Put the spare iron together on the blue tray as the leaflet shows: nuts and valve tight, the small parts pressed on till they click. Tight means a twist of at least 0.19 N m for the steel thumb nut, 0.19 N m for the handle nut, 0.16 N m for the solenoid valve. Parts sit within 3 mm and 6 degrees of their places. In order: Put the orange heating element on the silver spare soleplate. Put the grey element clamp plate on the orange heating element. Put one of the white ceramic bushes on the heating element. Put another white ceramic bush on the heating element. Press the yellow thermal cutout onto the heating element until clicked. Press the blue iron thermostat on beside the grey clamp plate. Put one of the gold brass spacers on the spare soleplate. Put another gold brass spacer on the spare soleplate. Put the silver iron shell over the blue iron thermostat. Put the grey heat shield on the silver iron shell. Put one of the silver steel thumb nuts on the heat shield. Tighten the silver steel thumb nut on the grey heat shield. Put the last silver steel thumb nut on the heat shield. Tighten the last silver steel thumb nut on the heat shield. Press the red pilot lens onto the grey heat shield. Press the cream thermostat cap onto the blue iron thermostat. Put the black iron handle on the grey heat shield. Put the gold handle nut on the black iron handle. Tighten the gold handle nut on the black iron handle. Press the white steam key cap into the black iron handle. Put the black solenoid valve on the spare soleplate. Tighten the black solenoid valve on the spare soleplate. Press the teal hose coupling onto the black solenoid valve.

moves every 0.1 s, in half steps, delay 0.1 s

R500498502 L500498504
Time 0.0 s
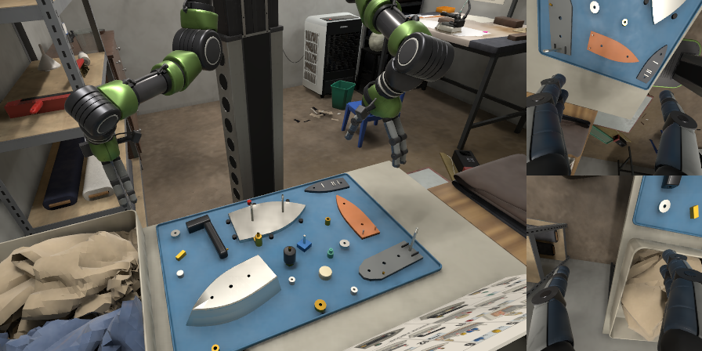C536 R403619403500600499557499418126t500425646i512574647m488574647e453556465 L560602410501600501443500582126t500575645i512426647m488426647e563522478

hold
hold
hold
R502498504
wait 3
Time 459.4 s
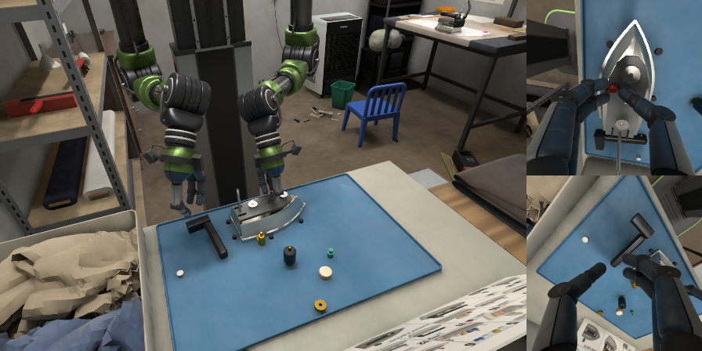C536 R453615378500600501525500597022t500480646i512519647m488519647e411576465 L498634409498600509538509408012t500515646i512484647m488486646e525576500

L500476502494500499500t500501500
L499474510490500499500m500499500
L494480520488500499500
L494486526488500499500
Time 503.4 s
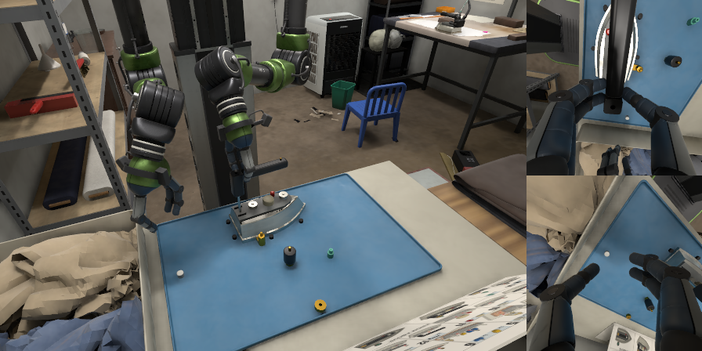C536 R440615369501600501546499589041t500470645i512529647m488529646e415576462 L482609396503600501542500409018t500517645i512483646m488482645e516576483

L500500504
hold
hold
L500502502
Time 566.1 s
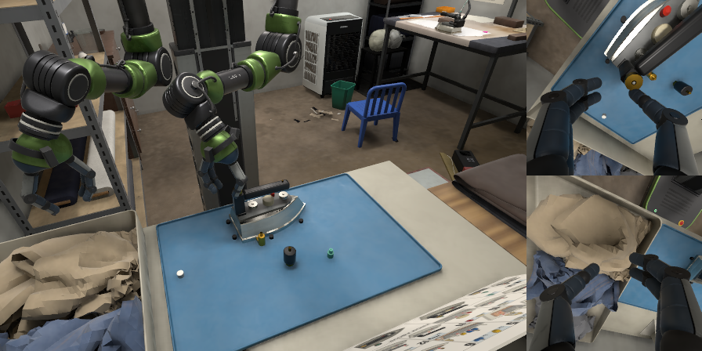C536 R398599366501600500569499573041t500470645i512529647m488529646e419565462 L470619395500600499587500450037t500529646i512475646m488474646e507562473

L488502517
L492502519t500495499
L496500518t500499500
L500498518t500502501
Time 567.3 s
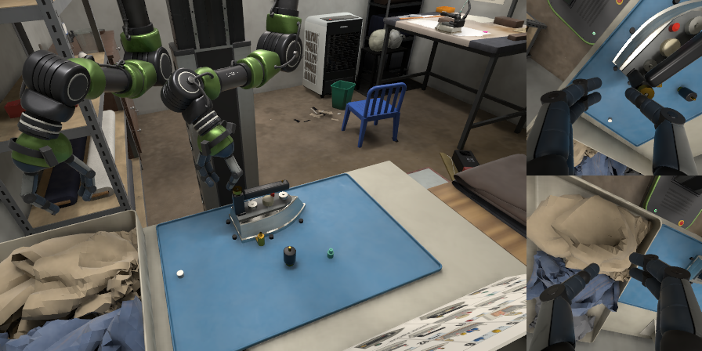C536 R397599366501600500569499573041t500470645i512529647m488529646e419565462 L468619402500600499587500450033t500525645i512475646m488474646e508563477

L515500509t500507502
L515500507
L517502508t500507502
L518502506
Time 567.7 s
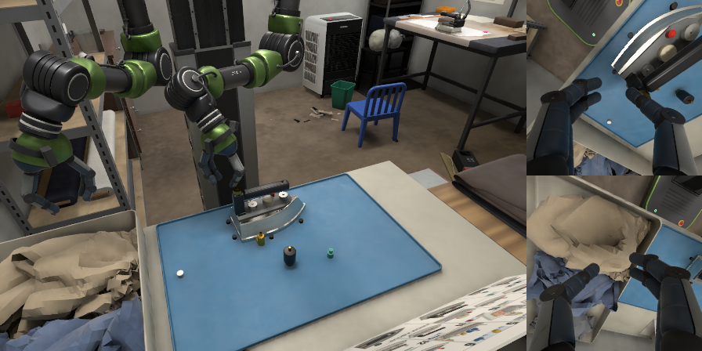C536 R397599366501600500569499573041t500470645i512529647m488529646e419565462 L470619403500600499587500450033t500525645i512475646m488474646e510564479

L516502505t500508501
Lt500508501
hold
hold
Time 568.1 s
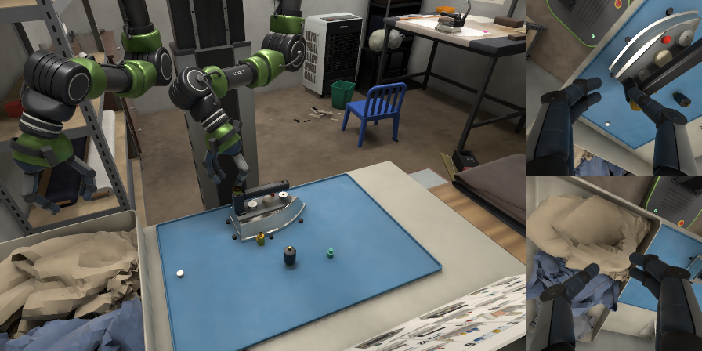C536 R398599366501600500569499573041t500470645i512529647m488529646e419565462 L472619404500600500587500450037t500529646i512475646m488474646e511564480

hold
L502498496
L509498495t500503500
L513498493
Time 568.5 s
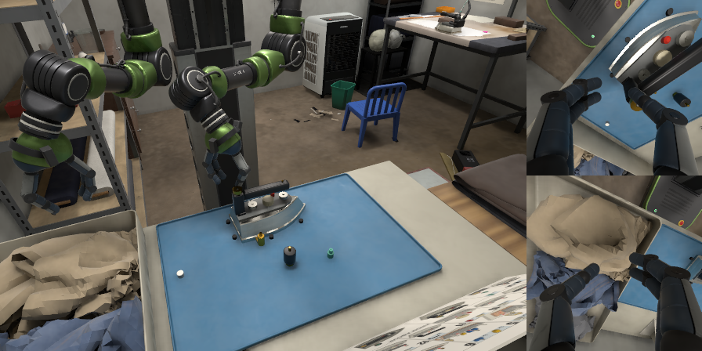C536 R397599366501600500569499573041t500470645i512529647m488529646e419565462 L472619404500600500587500450037t500528646i512475646m488474646e511564480

L515498493t500503500
L515498491t500503501
L515498491
L511498489
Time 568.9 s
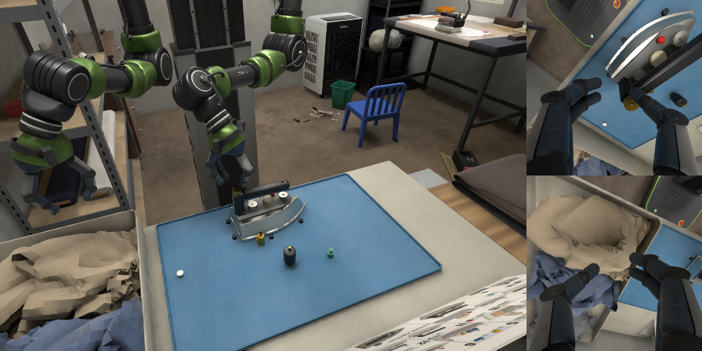C536 R398599366501600500569499573041t500470645i512529647m488529646e419565462 L475619402500600500587500450039t500531646i512475646m488474646e512564480

L509498491t500499500
L507498491t500498500
L507498489t500497499
L505500488
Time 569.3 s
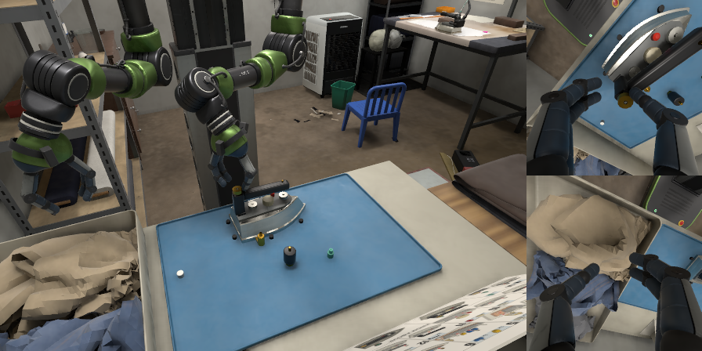C536 R398599366501600500569499573041t500470645i512529647m488529646e419565462 L476619400500600499587500450038t500529646i512475646m488474646e512564479

L503500488t500497499
L501500488
L499500488t500497500
L499500490
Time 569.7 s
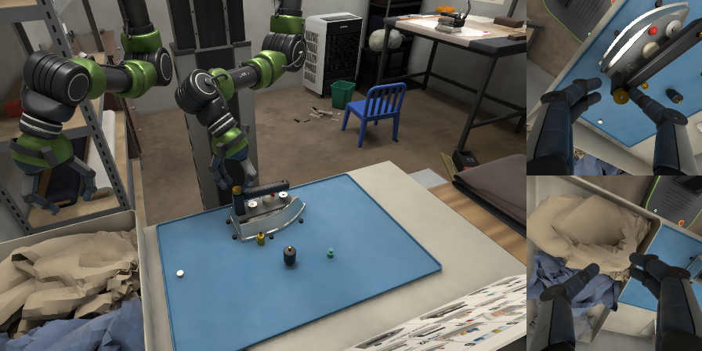C536 R398599366501600500569499573041t500470645i512529647m488529646e419565462 L476619397500600500587500450036t500528646i512475646m488474646e511564477

L495498491
L493498491
L489498491
L489498493
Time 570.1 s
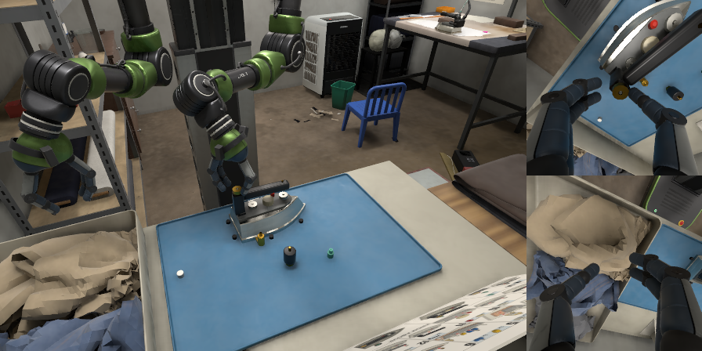C536 R398599366501600500569499573041t500470645i512529647m488529646e419565462 L475619396500600499587500450036t500528646i512475646m488474646e510563475

L488498495t500497499
L488500499
L486500501t500496499
L486498501
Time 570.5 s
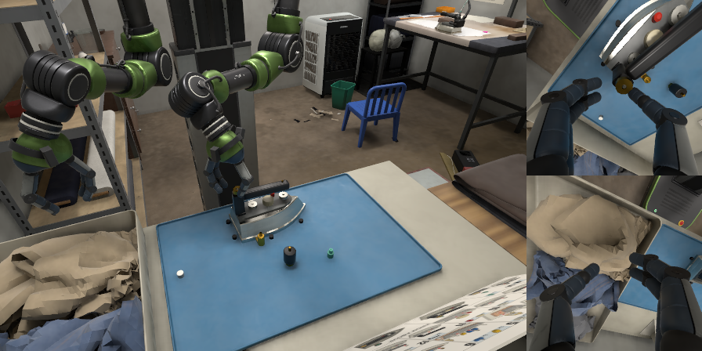C536 R398599366501600500569499573041t500470645i512529647m488529646e419565462 L473619394500600499587500450038t500529646i512475646m488474646e508563474

L486498503
L486498505
L487500509t500496499
L489500511t500496499
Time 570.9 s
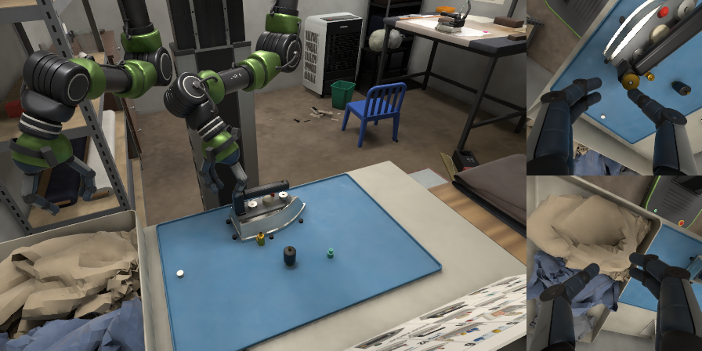C536 R397599366501600500569499573041t500470645i512529647m488529646e419565462 L470619394500600499587500450036t500528646i512475646m488474646e507562473

L491500513
L491500515
L492500517
L496500520
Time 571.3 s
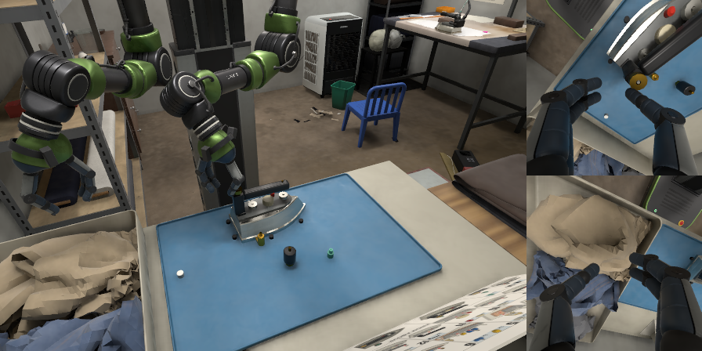C536 R397599366501600500569499573041t500470645i512529647m488529646e419565462 L468619396500600499587500450032t500524645i512475646m488474646e506562473

L498500520
L500500520t500501500
L502500520t500503501
L502498518t500504501
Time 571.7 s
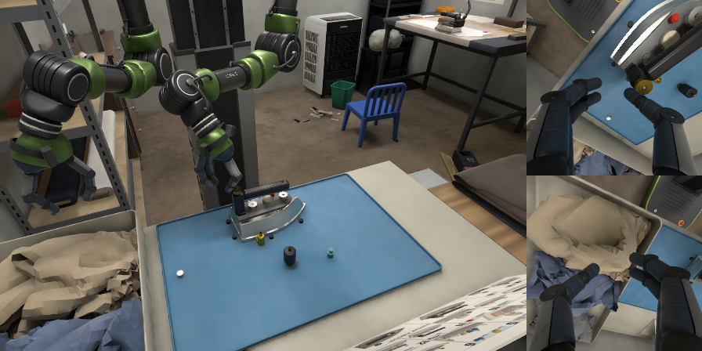C536 R398599366501600500569499573041t500470645i512529647m488529646e419565462 L468619399500600499587500450031t500523644i512475646m488474646e507563475

L504498516t500505501
L507500515t500506501
L511500515
L513502515t500506502
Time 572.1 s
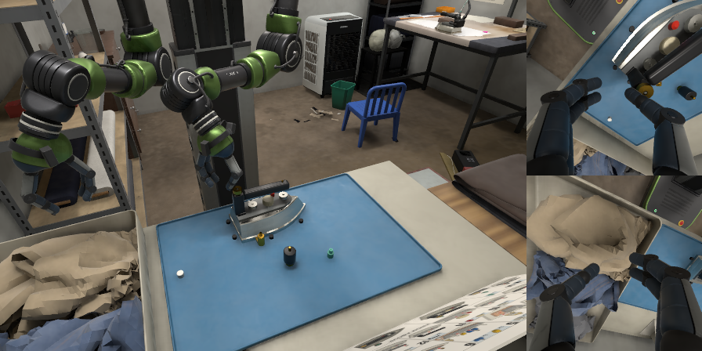C536 R397599366501600500569499573041t500470645i512529647m488529646e419565462 L468619401500600499587500450032t500524645i512475646m488474646e508563477

L515502513t500507502
L515502509t500507502
L515500507t500508501
L516500505
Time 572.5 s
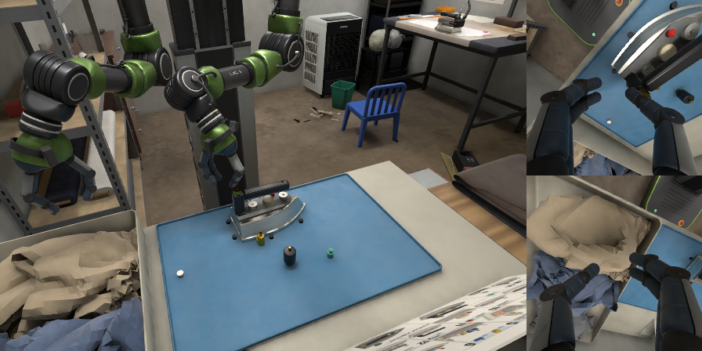C536 R397599366501600500569499573041t500470645i512529647m488529646e419565462 L470619403500600499587500450033t500524645i512475646m488474646e510564478

L518502506t500509501
L518502504t500509502
L518502500t500510502
L514500495
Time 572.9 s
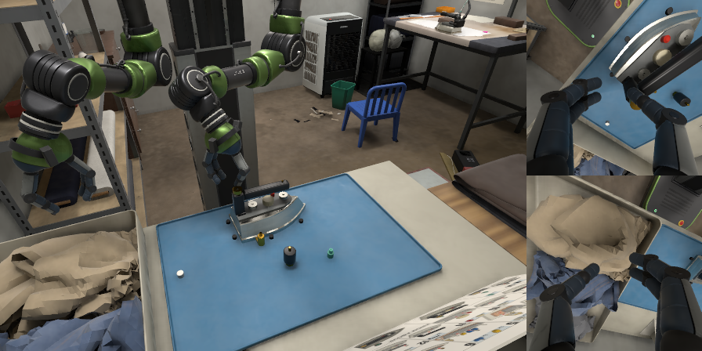C536 R398599366501600500569499573041t500470645i512529647m488529646e419565462 L472619404500600500587500450037t500528646i512475646m488474646e511564480

L515498493
L515498491
L513498493t500501500
L511500493t500496499
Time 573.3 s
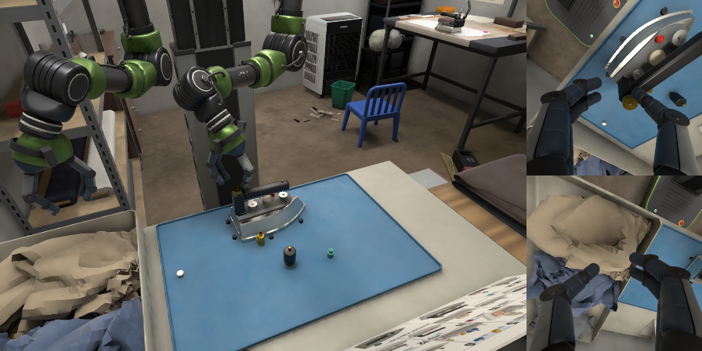C536 R398599366501600500569499573041t500470645i512529647m488529646e419565462 L475619402500600500587500450042t500534647i512475646m488474646e512564480

L509500493t500494499
L509498491t500494499
L507498489t500496499
L503498486t500497499
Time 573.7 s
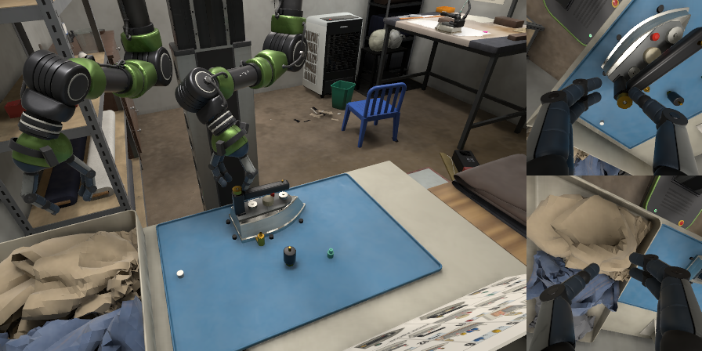C536 R398599366501600500569499573041t500470645i512529647m488529646e419565462 L476619400500600499587500450037t500528646i512475646m488474646e512564479

L499500486
L497500488t500498500
L497500490t500498500
L497498490
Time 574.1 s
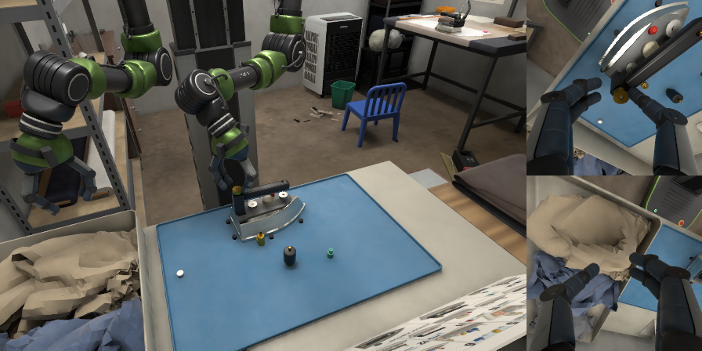C536 R398599366501600500569499573041t500470645i512529647m488529646e419565462 L476619398500600500587500450036t500528646i512475646m488474646e511563477

hold
Lt500497499
hold
Lt500496499
hold
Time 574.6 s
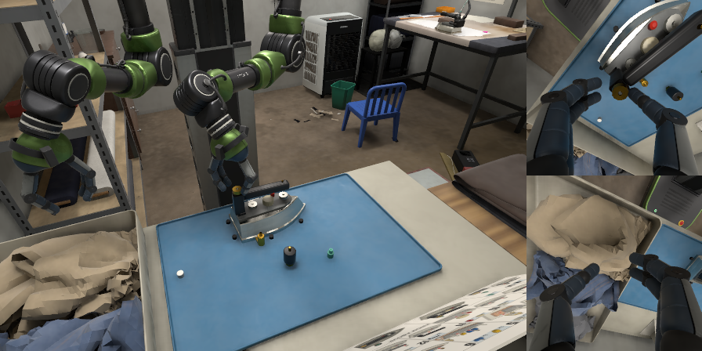C536 R398599366501600500569499573041t500470645i512529647m488529646e419565462 L476619396500600499587500450036t500528646i512475646m488474646e510563476

Lt500496500
L502500500
L506500499
L513502495
L517502494
Lt500500499
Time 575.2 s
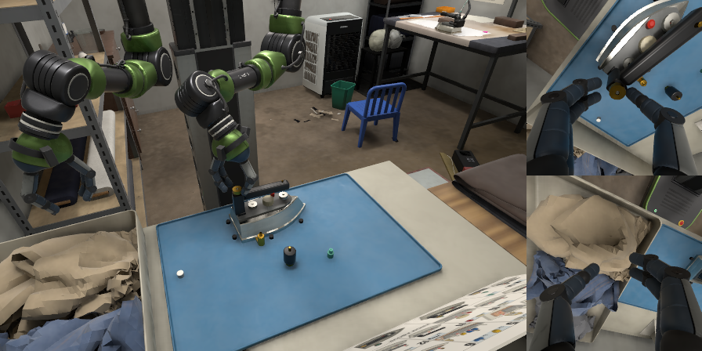C536 R397599366501600500569499573041t500470645i512529647m488529646e419565462 L478619395500600499587500450033t500524645i512475646m488474646e510563476

L508500499t500502500
hold
hold
Lt500501500
Lt500501500
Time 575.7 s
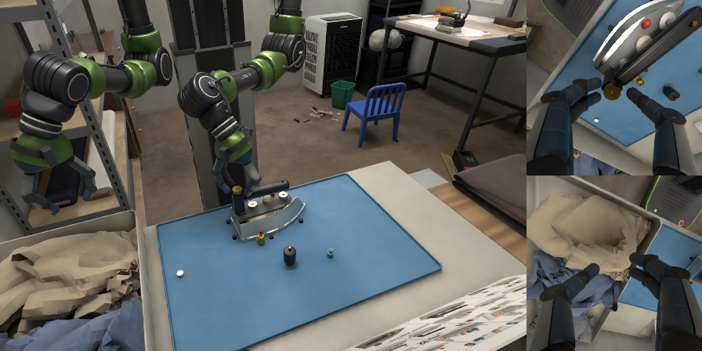C536 R398599366501600500569499573041t500470645i512529647m488529646e419565462 L478620395500600499587500450035t500527645i512475646m488474646e511563476

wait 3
L507478507
L515458509500504500500
L525454512500516500500
L531466513500530500500
L537482515500538500500
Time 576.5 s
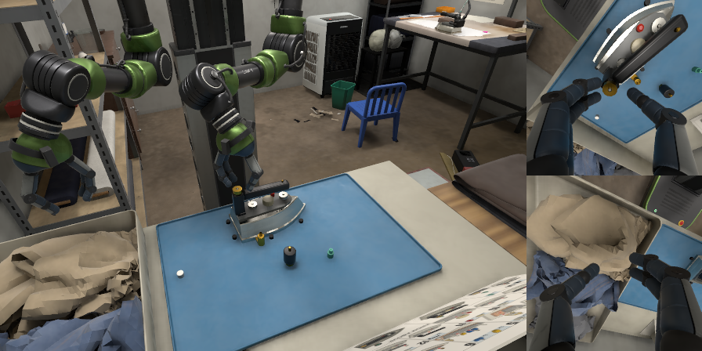C536 R398599366501600500569499573041t500470645i512529647m488529646e419565462 L482613396500600500582500443035t500527645i512475646m488474646e513564479

L539490516500542500500
L543498518498542500500
L543504518498542500500
L543506518498542500500
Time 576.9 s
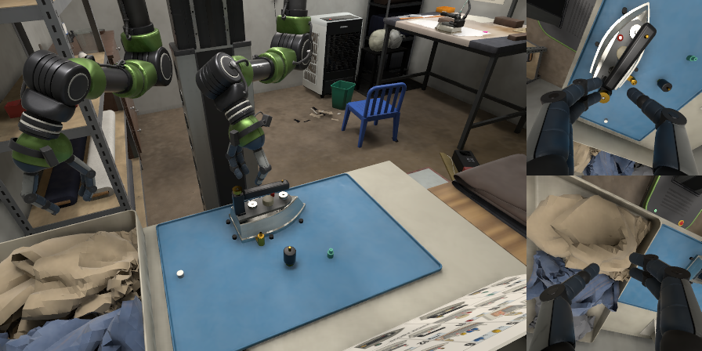C536 R398599366501600500569499573041t500470645i512529647m488529646e419565462 L489612399500600499565500424035t500527645i512475646m488474646e519565488

L541508518500542500500
L541510516500542500500
L537514515500542500500
L533520513500536500500
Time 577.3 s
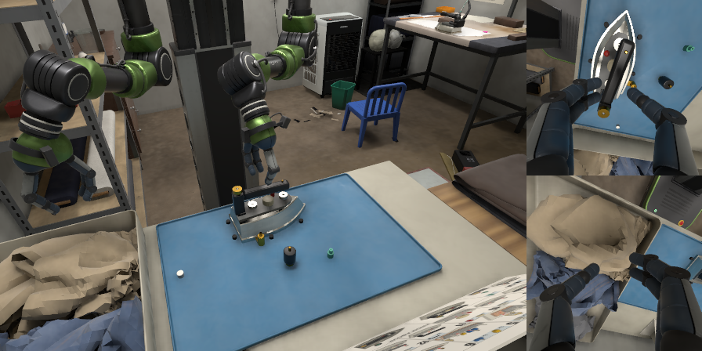C536 R398599366501600500569499573041t500470645i512529647m488529646e419565462 L494614401500600500547500412035t500527645i512475646m488474646e523565496

L527526513498528500500
L519526510498516500500
L512522505
L504512502
